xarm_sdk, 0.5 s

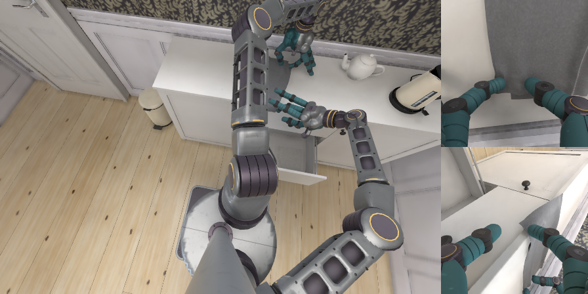R 207 670 856, -69 35 -63, -63 13 77, 50, tips 0 -40 232, 37 164 207, 0 38 234, -37 159 211. L 197 1033 888, 0 5 -100, -99 16 1, 35, tips 0 34 231, 37 -157 213, 0 -29 233, -37 -155 215. Camera -38 64 1735, -7 36 -93, 98 19 0
right.set_servo_cartesian([206.8, 669.8, 855.5, 129.4, 7.6, -110.5])
right.set_gripper_position(212)
right.move_thumb(0.0, -40.5, 231.7)
right.move_index(36.8, 164.3, 206.5)
right.move_middle(0.0, 38.1, 234.3)
right.move_ring(-36.8, 158.8, 211.5)
left.set_servo_cartesian([196.9, 1033.2, 887.9, 179.5, 2.8, -99.4])
left.set_gripper_position(148)
left.move_thumb(0.0, 34.2, 230.7)
left.move_index(36.8, -156.6, 213.4)
left.move_middle(0.0, -29.2, 233.2)
left.move_ring(-36.8, -155.2, 214.5)

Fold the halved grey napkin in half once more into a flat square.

right.set_servo_cartesian([207.1, 669.8, 855.3, 129.4, 7.6, -110.5])
right.set_gripper_position(213)
right.move_thumb(0.0, -41.1, 231.8)
right.move_index(36.9, 164.5, 206.8)
right.move_middle(0.0, 38.2, 234.3)
right.move_ring(-36.9, 165.3, 205.1)
left.set_servo_cartesian([198.9, 1032.3, 883.4, 179.4, 2.8, -99.4])
left.set_gripper_position(155)
left.move_thumb(0.0, 34.0, 231.5)
left.move_index(36.9, -154.9, 214.5)
left.move_middle(0.0, -30.9, 234.0)
left.move_ring(-36.9, -156.8, 213.3)
